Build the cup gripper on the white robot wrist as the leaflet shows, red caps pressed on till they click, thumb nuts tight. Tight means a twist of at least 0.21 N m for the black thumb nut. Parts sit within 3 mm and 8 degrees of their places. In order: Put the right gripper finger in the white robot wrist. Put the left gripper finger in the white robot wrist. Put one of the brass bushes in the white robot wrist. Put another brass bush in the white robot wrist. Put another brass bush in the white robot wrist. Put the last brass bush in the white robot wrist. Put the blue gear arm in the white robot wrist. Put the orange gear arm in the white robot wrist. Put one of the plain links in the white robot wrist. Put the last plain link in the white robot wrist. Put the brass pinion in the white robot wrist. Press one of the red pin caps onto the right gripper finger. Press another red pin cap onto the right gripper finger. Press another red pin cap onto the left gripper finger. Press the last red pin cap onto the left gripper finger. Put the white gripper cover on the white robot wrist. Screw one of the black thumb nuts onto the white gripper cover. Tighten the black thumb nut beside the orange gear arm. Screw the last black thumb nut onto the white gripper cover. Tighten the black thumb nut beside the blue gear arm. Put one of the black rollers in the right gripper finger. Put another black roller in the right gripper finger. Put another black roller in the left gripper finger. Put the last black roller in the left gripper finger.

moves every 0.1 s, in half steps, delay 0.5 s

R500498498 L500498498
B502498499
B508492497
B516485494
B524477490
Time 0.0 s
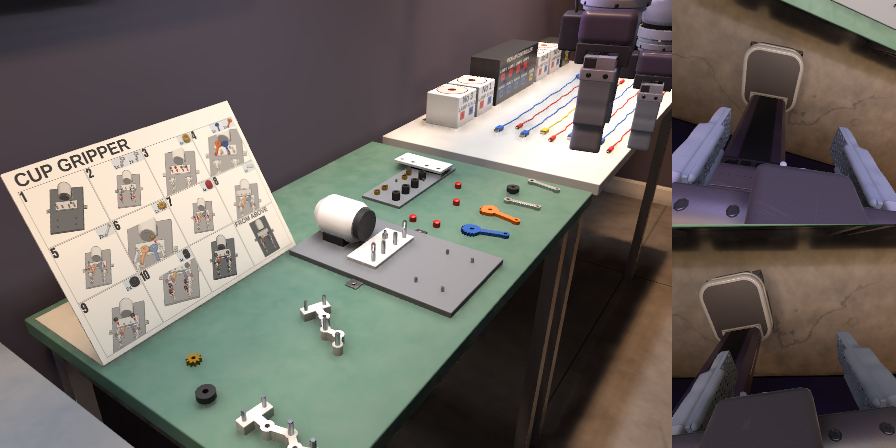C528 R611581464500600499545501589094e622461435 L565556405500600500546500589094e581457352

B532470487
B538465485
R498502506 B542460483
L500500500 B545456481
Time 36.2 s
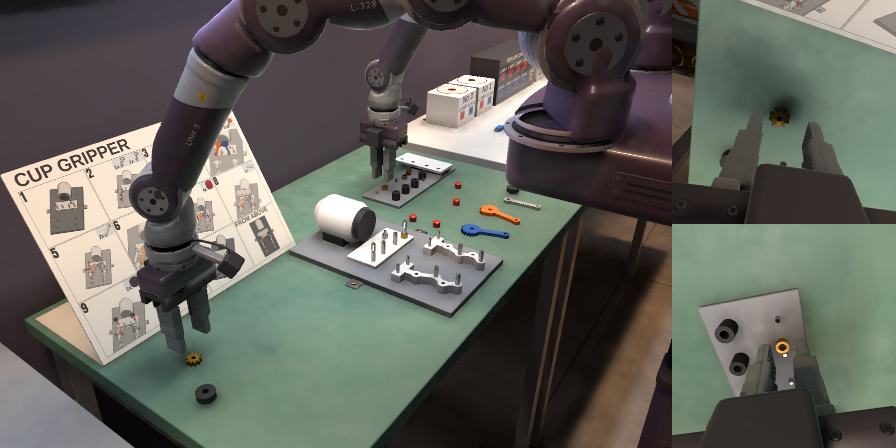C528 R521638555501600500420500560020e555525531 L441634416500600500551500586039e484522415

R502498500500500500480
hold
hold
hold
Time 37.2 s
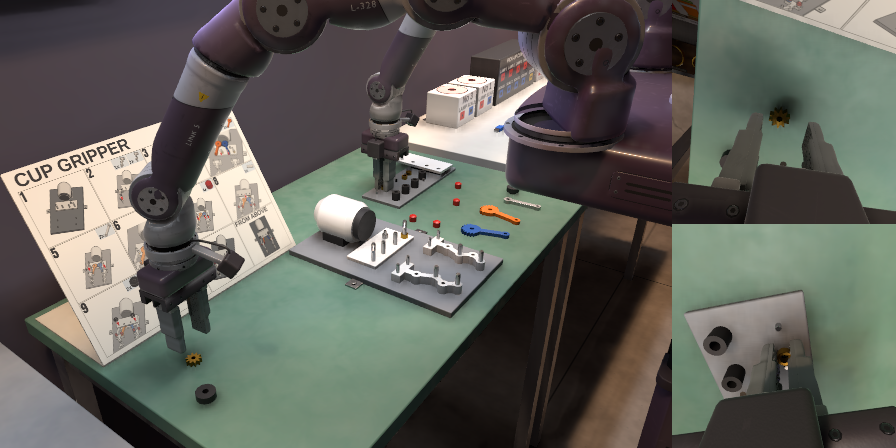C528 R521642556501600500420500560013e555528532 L441634416500600500551500586039e484522415

R501466428498510500500
R502476408498514500500
R503480398498514500500
R503482396498514500500
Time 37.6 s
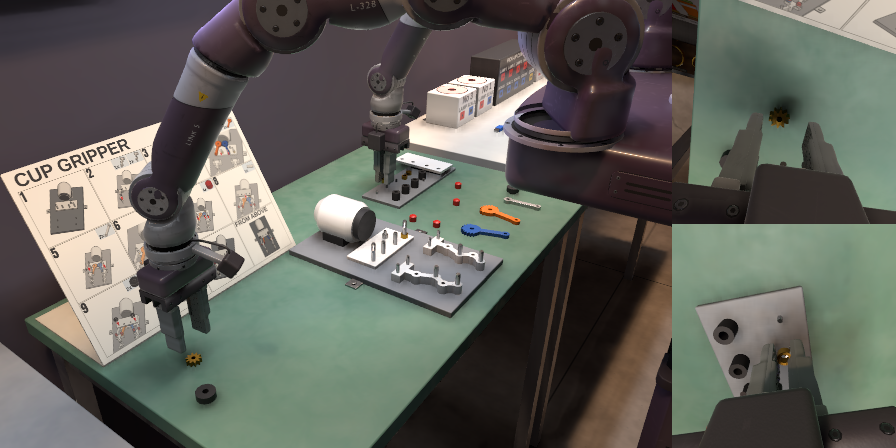C528 R521635554500600501421500561013e555521530 L441634416500600500551500586039e484522415

R505482396498516500500
R503482398498516500500
R503482398498514500500
R503482396498514500500
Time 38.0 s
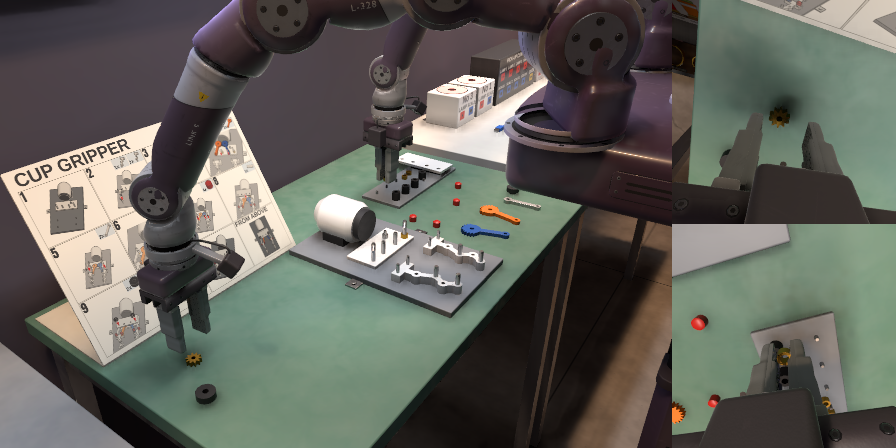C528 R521629536500600501426499568013e553511520 L441634416500600500551500586039e484522415

R503482396498516500500
R503486400498516500500
R504504418496512500500
R503524440496508500500
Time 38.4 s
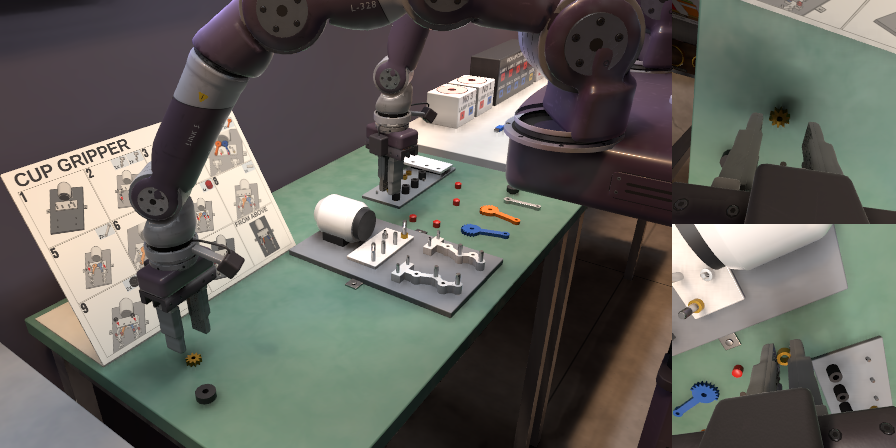C528 R521625513500600501435499576013e551505505 L441634416500600500551500586039e484522415

R502538466498504500500
R503540488
R502524498
hold
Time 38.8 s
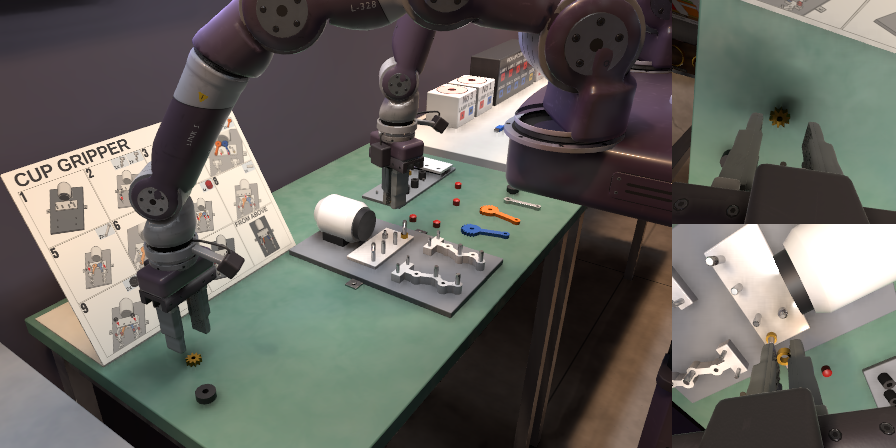C528 R521624493500600501443499582013e550502491 L441634415500600500551500586039e484522415

R502498500
hold
hold
R502502502
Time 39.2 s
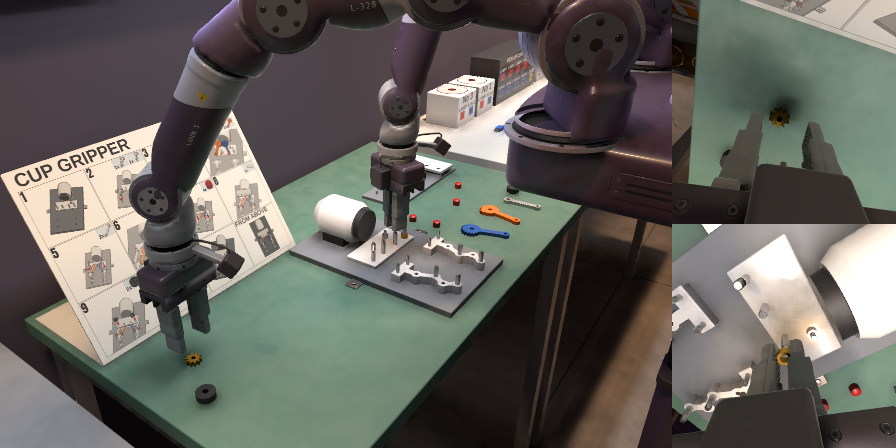C528 R521631488501600500445500583012e548509488 L441634416500600500551500586039e484522415

R502506502
R504506502
R504506500
R504506500
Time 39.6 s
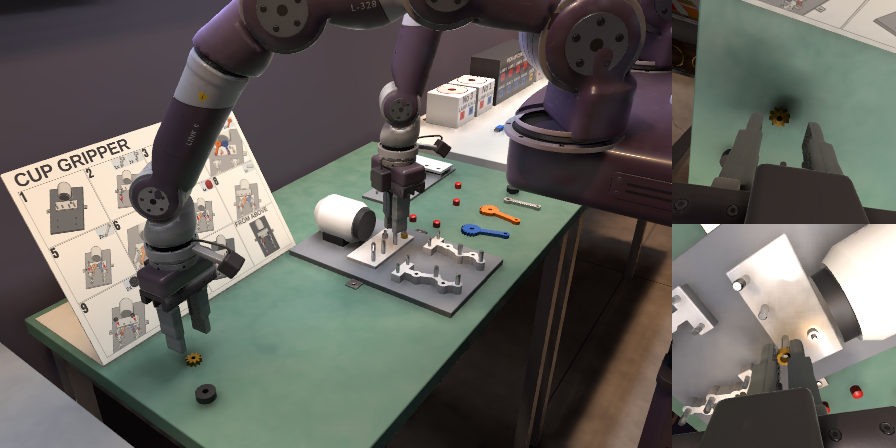C528 R521631488500600500445500583012e548509488 L441634416500600500551500586039e484522415

R504504500
R502502500
hold
hold
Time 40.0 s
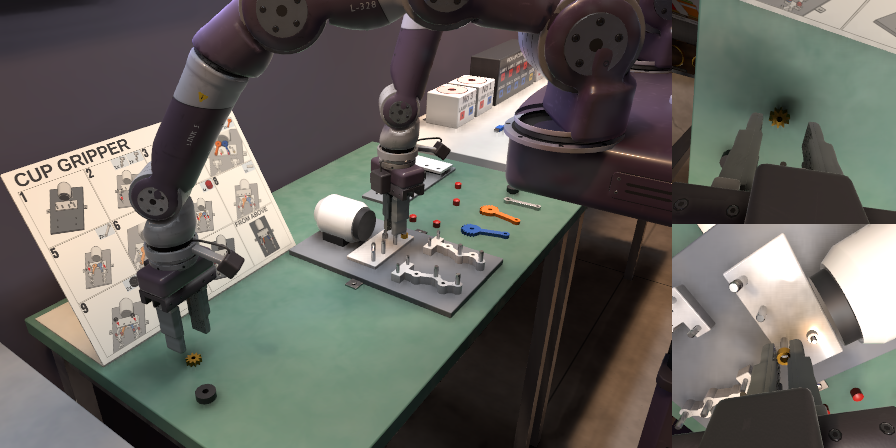C528 R521633489500600500445500583012e547510488 L441634416500600500551500586039e484522415

R504504500
R504510500
R502514500
R502516500
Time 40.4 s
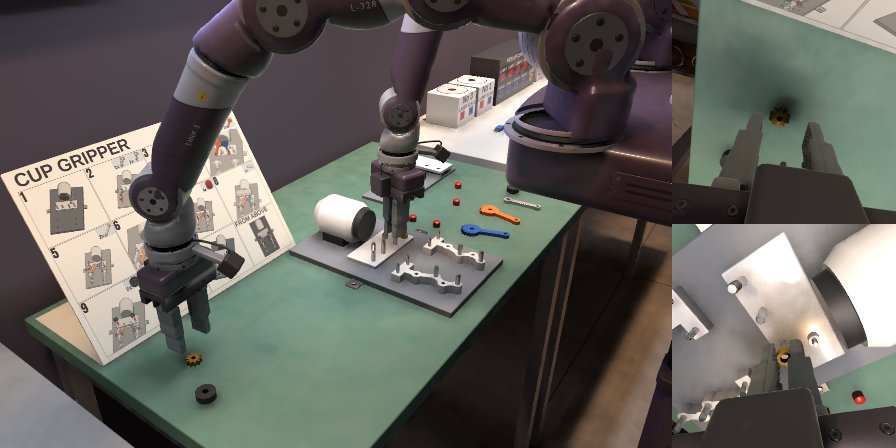C528 R521634489500600500445500583012e547511488 L441634416500600500551500586039e484522415

R504512500
R504508500
R502506500
R502506500500500500510
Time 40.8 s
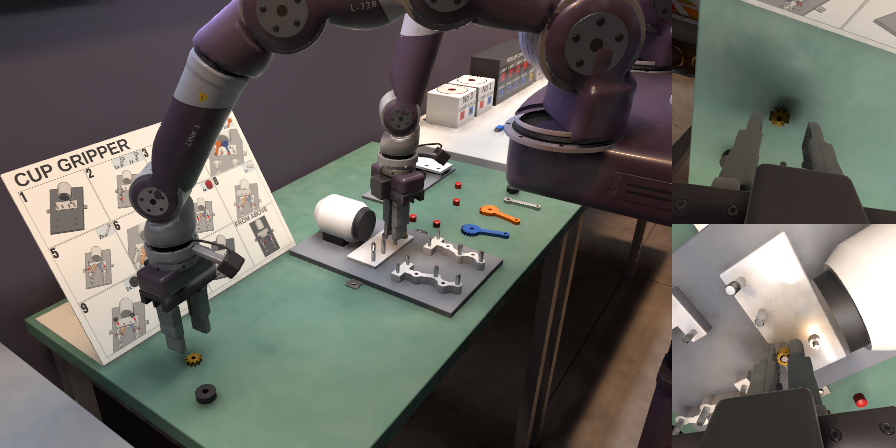C528 R521636489500600500445500583012e547513488 L441634416500600500551500586039e484522415

R502504500500500500508
hold
hold
hold
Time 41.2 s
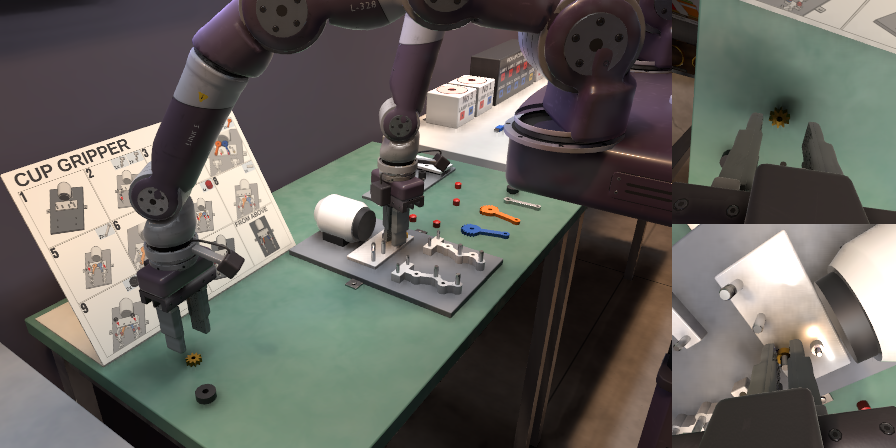C528 R521638489500600500445500583012e546515488 L441634416500600500551500586039e484522415

hold
R504476500
R504450502
R504430506
R505426514500496500500
R508446542500490500500
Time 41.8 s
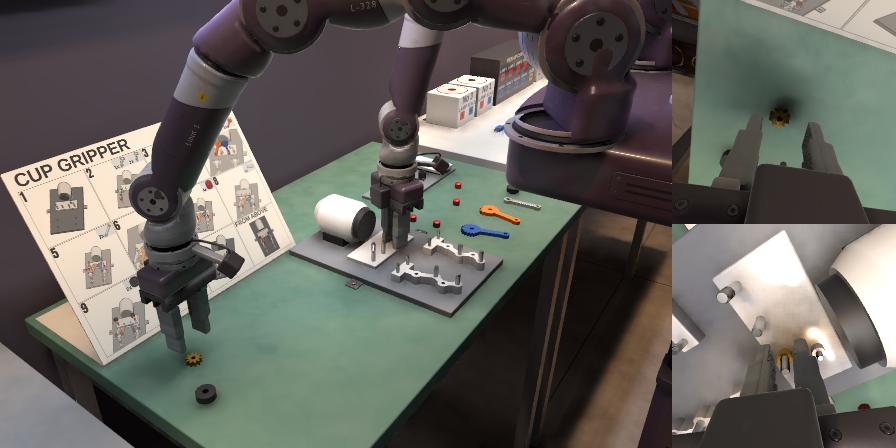C528 R521639489500600500445500583020e546516488 L441634416500600500551500586039e484522415

R513474571500484498500
R516494593500478498500
R515504603502474500500
R517506605502474500500
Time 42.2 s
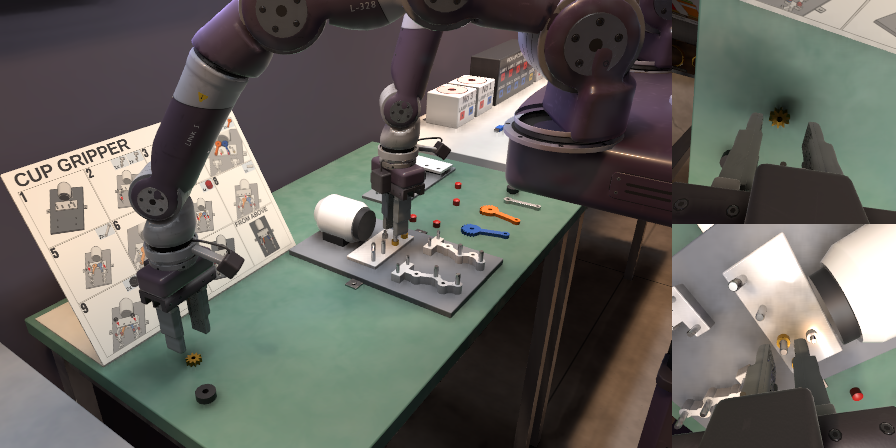C528 R522628489500600500444500583020e550504489 L441634416500600500551500586039e484522415

R517506605502474500500
R517506607502474500500
R519506607502474500500
R517506607502474500500
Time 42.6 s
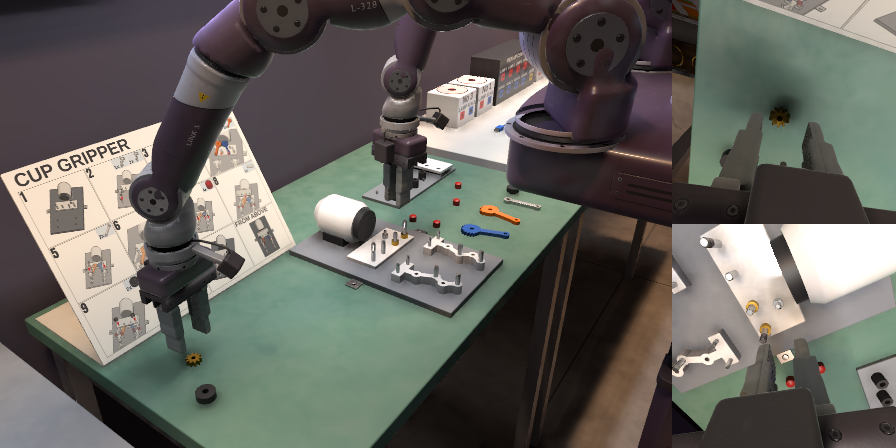C528 R524623505500600499434501575020e552502502 L441634416500600500551500586039e484522415

R517506607502474500500
R519506607502474500500
R517506607502474500500
R517508603504474500500
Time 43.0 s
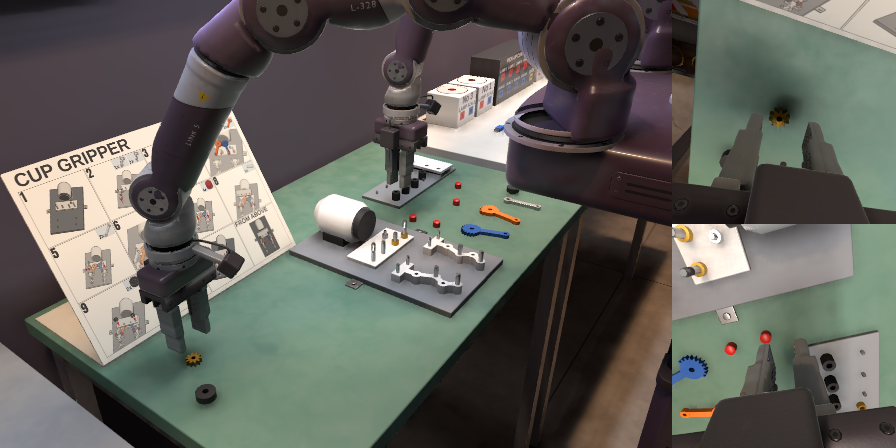C528 R526625528500600499420501560020e556505518 L441634416500600500551500586039e484522415

R516512593504476500500
R511522565502484500500
R506530534502492500500
R505522514502496500500
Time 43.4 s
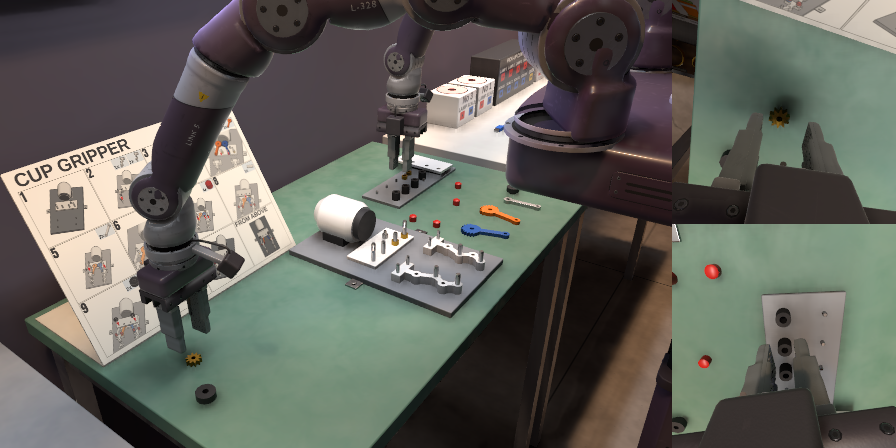C528 R530626551500600499410501543020e560510532 L441634416500600500551500586039e484522415

hold
hold
hold
R506510502
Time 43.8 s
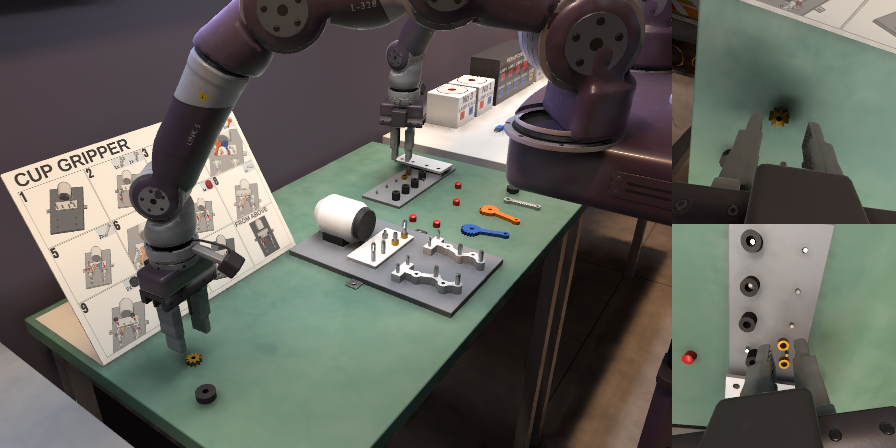C528 R532630568500600499405501530020e563518539 L441634416500600500551500586039e484522415

R512522507
R512532507
R508536502
R506530500
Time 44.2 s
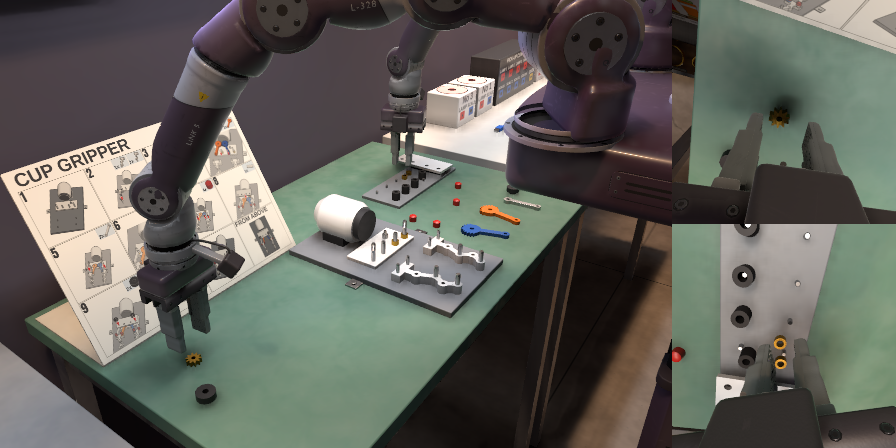C528 R532632569500600500404500529020e563519540 L441634416500600500551500586039e484522415

R504520500
R502510500
hold
hold
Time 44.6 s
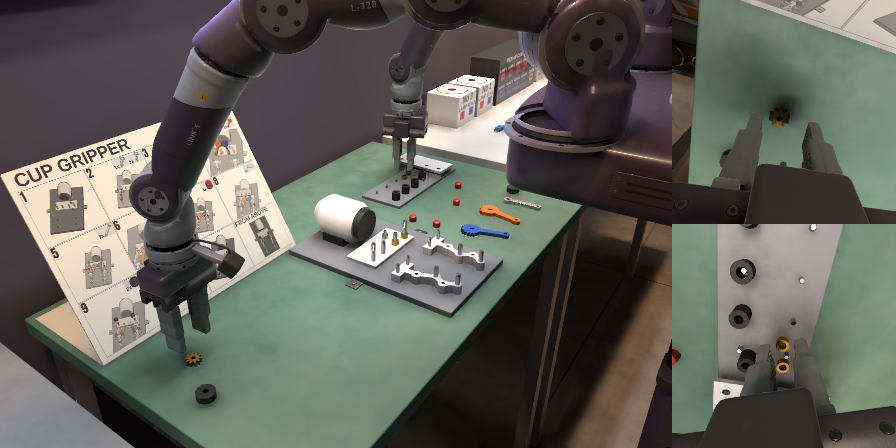C528 R534638570501600500404501529020e563525541 L441634416500600500551500586039e484522415

R502498498500500500480
hold
hold
R504498500
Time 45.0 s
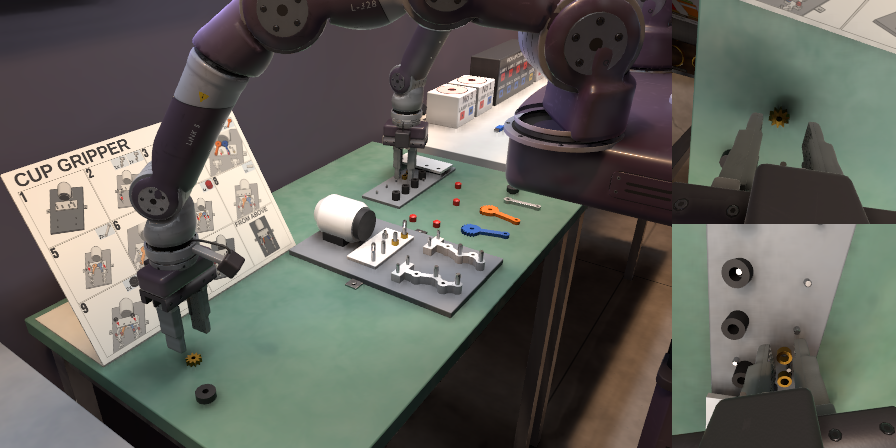C528 R534642570500600500404500529020e563528541 L441634416500600500551500586039e484522415

hold
hold
R502498500
hold
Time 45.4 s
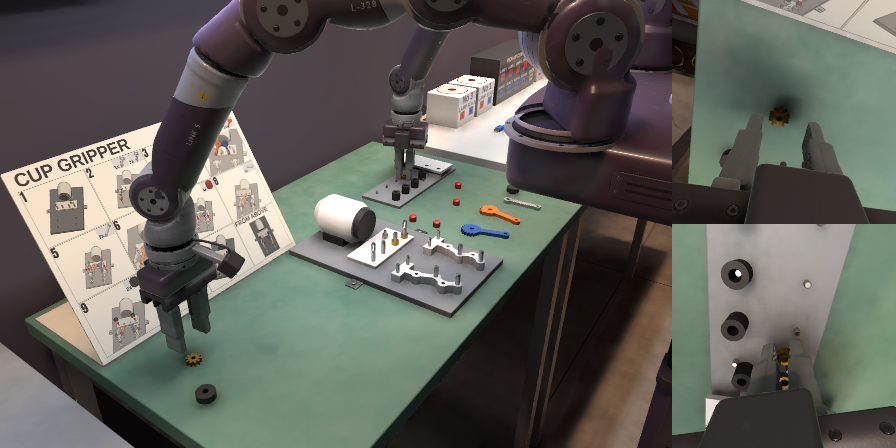C528 R534642570501600500404501529012e563528541 L441634416500600500551500586039e484522415

hold
R502476500
R502452496
R499442482500506500500
R496446464500512500500
R491464439498520500500
R486480419498526500500
R483486405498532500500
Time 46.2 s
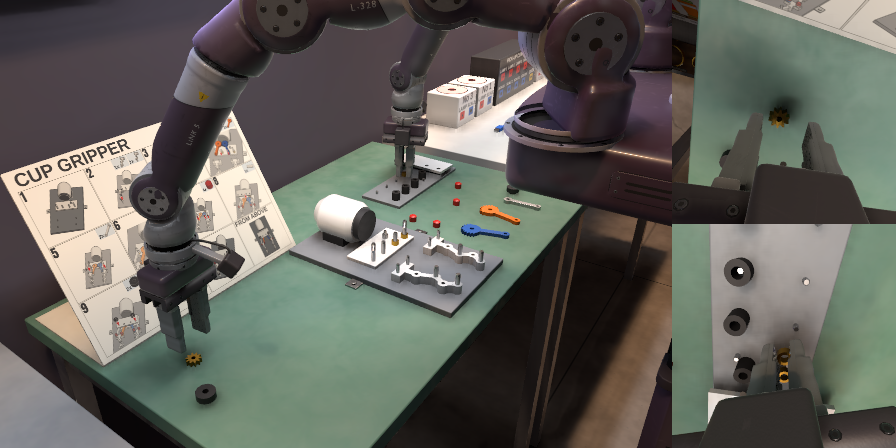C528 R534637570500600500404500529012e564523541 L441634416500600500551500586039e484522415

R479486397498534500500
R479486393498534500500
R481486393498536500500
R481484395498536500500
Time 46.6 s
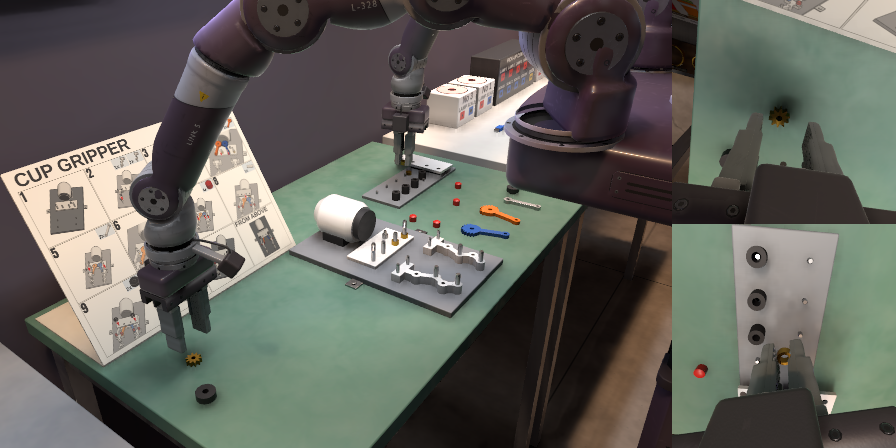C528 R531629558500600501409500542012e561512533 L441634416500600500551500586039e484522415

R481484393498536502500
R481486393498536502500
R481486393496536500500
R479484393496536500500
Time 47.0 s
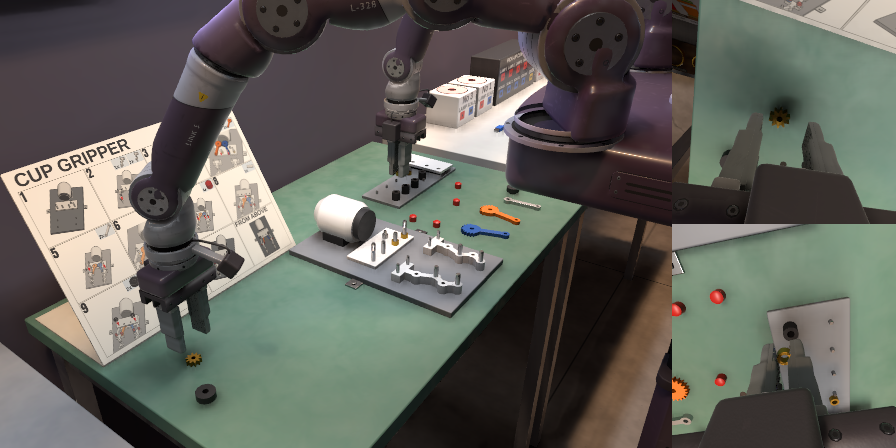C528 R526626535500600501424500564012e556506520 L441634416500600500551500586039e484522415

R481486393498536500500
R481494395498534500500
R483504399496532500500
R486516415496528502500
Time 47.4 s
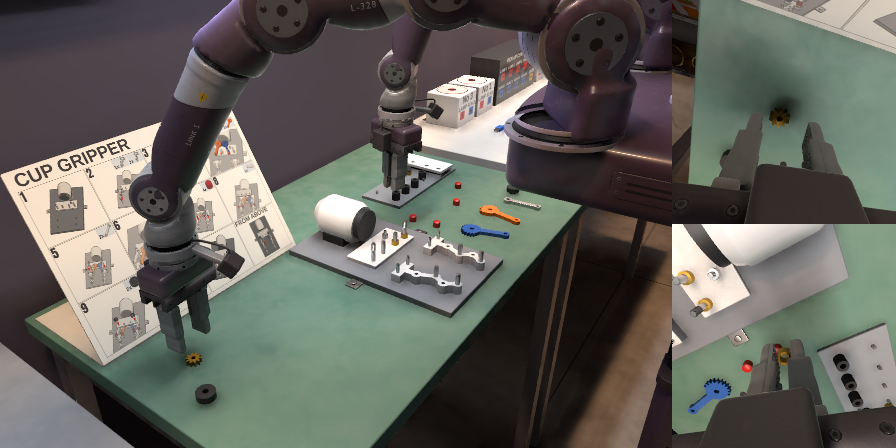C528 R522623512500600501444499583012e552502504 L441634416500600500551500586039e484522415

R489526437498522502500
R494536464
R499542486498504500500
R502528498
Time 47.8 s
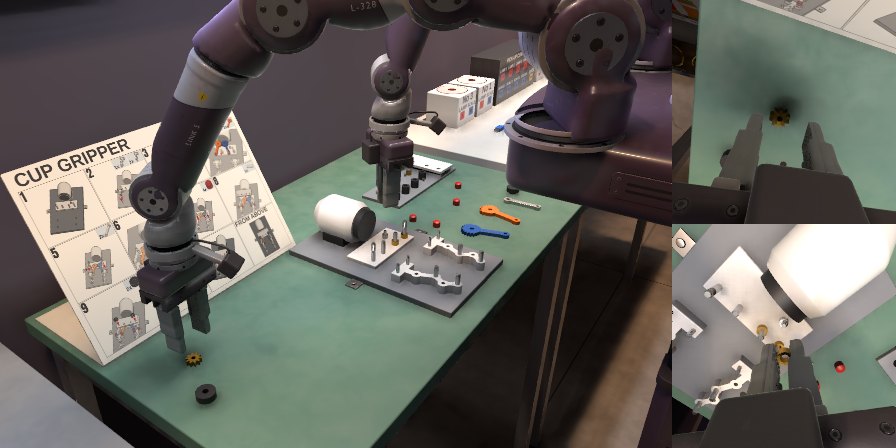C528 R517622490501600501467500594012e550502489 L441634416500600500551500586039e484522415

hold
hold
hold
R502502500
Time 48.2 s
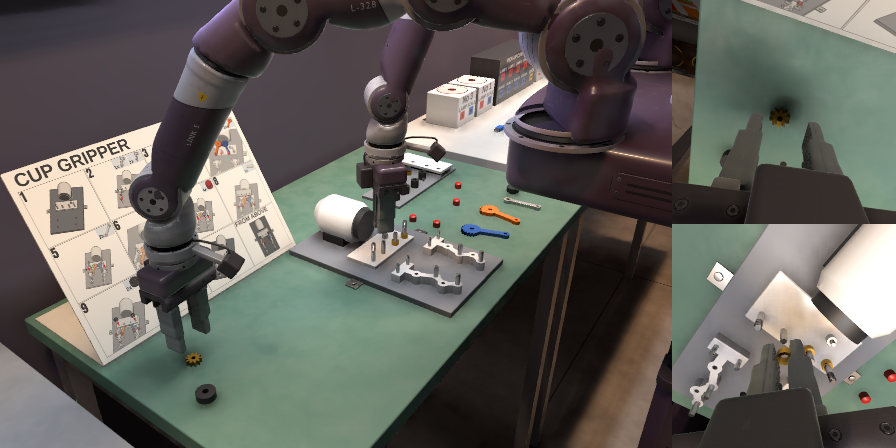C528 R515629480501600500476500597012e547510483 L441634416500600500551500586039e484522415

R502508500
R502508500
R504504500
R504504500
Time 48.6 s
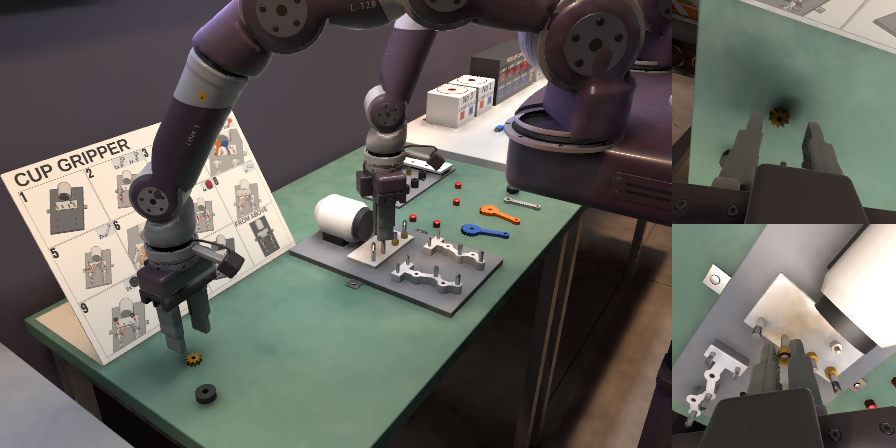C528 R515631481501600500477501597012e547511483 L441634416500600500551500586039e484522415

R504506500
hold
hold
hold
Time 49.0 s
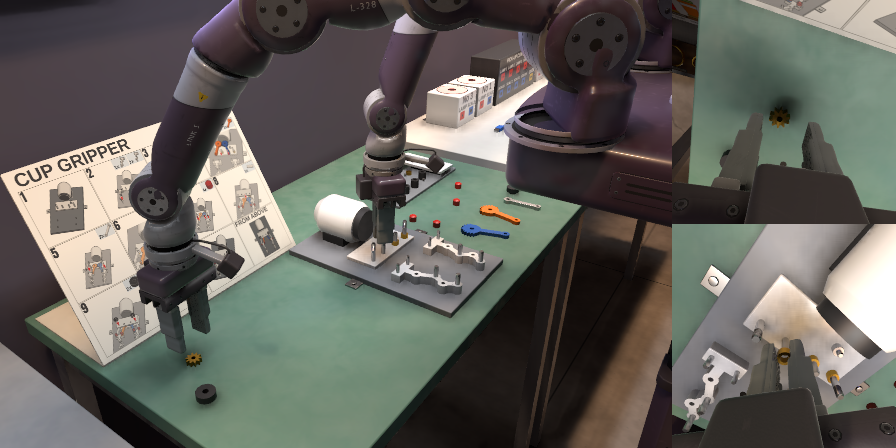C528 R515632481501600500477501597012e547512483 L441634416500600500551500586039e484522415

hold
R504504500
R504510500
R502516500
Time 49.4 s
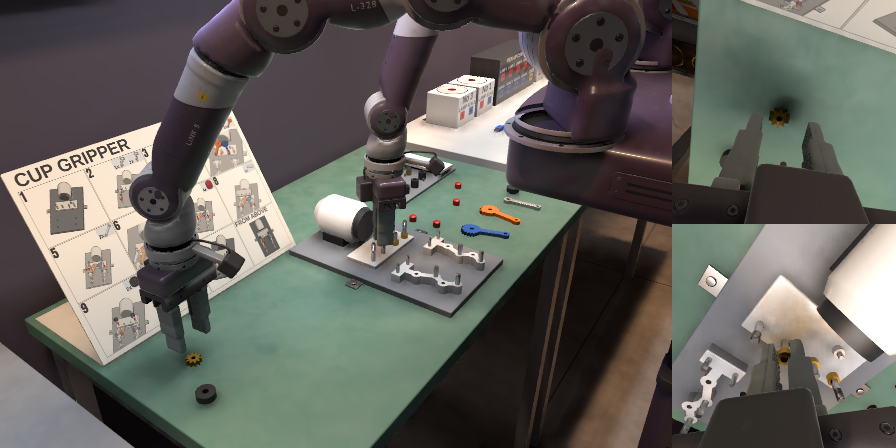C528 R515633481501600500477500597012e546513483 L441634416500600500551500586039e484522415

R502518500
R504512500500500502500
R502506500
R502506500
R502506500500500500510
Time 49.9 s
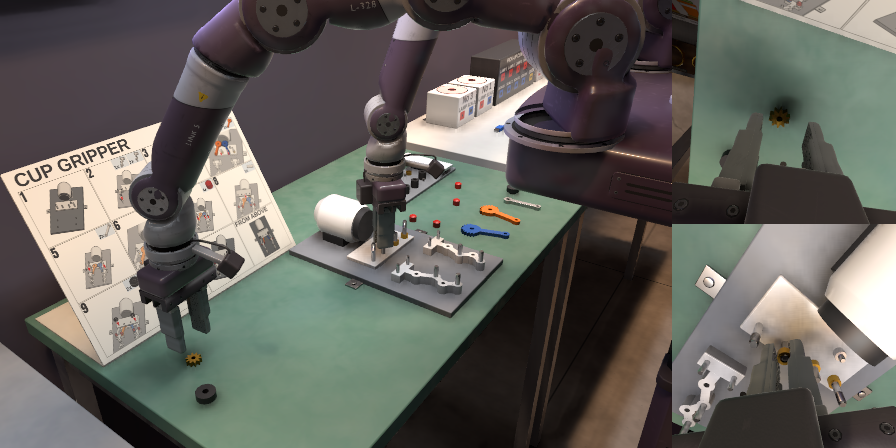C528 R515636481501600500477500597012e546515483 L441634416500600500551500586039e484522415

R504502500500500500508
hold
R502498500
hold
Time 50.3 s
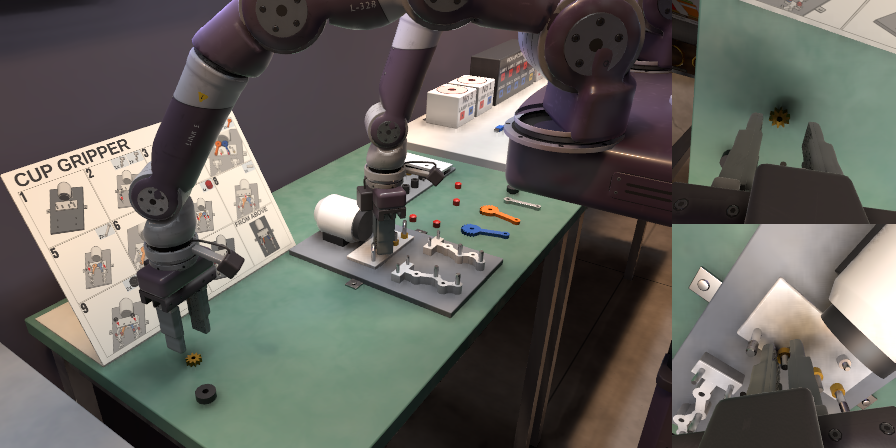C528 R515638481500600500477500597012e545517483 L441634416500600500551500586039e484522415

hold
R504476500
R504452500
R504434504
R505426514500498500500
R508440532500496500500
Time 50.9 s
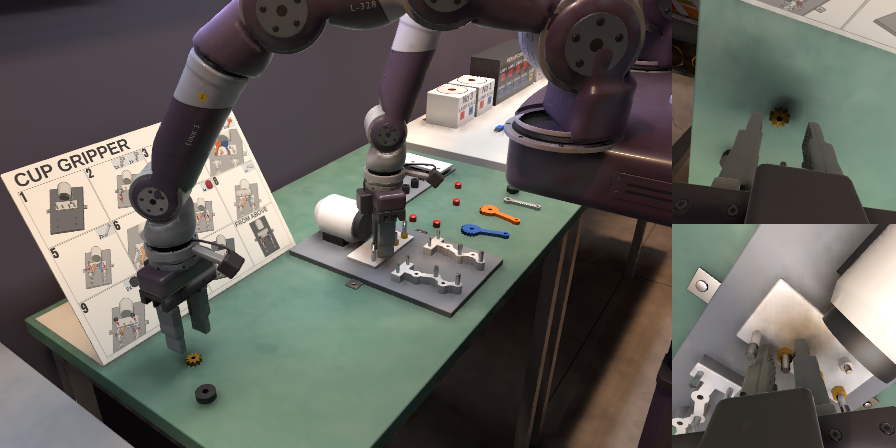C528 R515639481500600500477500597020e545518483 L441634416500600500551500586039e484522415

R513464553500492500500
R516484575500488498500
R520496591502486498500
R523502601502484500500
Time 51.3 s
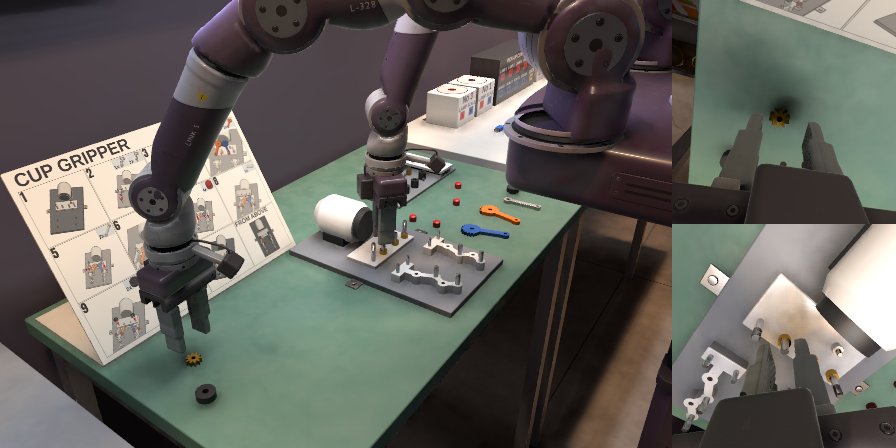C528 R515628481500600500476500597020e548506484 L441634416500600500551500586039e484522415

R525504603502484500500
R525506603502484500500
R523508603502484500500
R523508605502484500500
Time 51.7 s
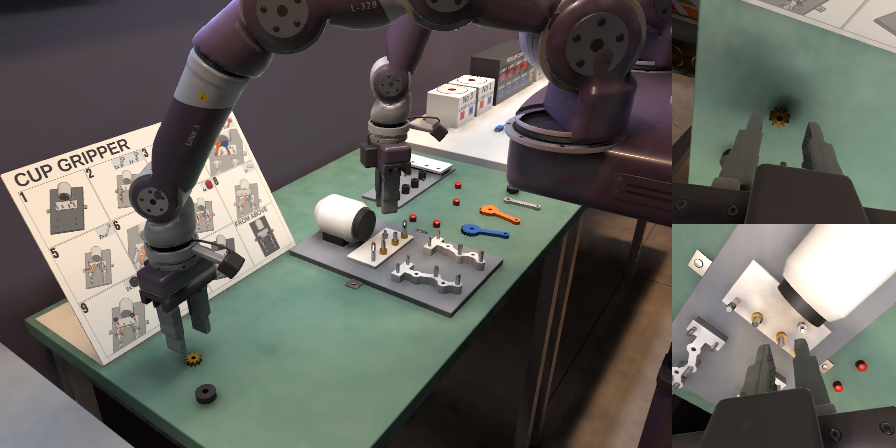C528 R518621494500600499470501595020e551502494 L441634416500600500551500586039e484522415

R523508605502484500500
R523508605502484500500
R525508605502484500500
R523506605502484500500
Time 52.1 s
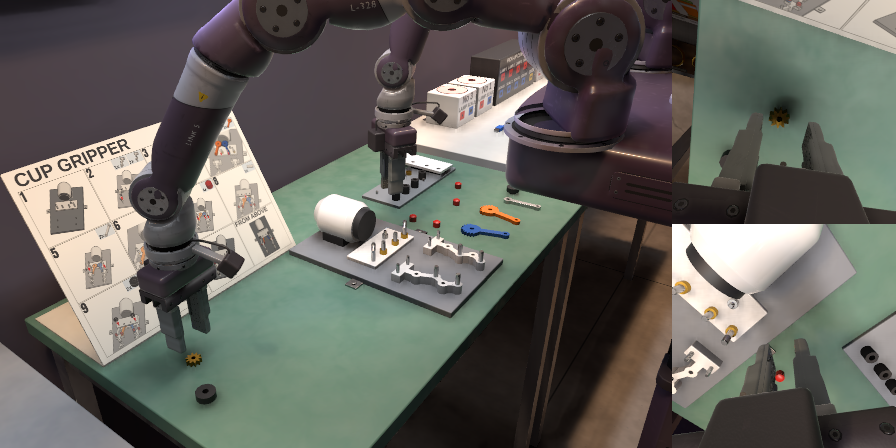C528 R522622516500600499458501591020e553503509 L441634416500600500551500586039e484522415

R523508603502484500500
R523508603502484500500
R523508601502484500500
R522508589504486500500
